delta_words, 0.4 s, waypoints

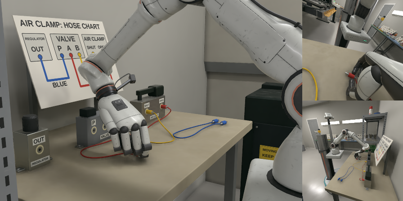R -42 340 895, 15 98 9, 54 0 -84, 6, tips 24 46 155, 25 86 157, 9 61 105, -14 57 94, -30 55 84. Base. Camera 338, 0 19 98, 100 0 0

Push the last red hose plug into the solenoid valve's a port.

R down 1 tipaway 0 close 4t500500500i500496499m500500500r500500500l500500500 B500500500
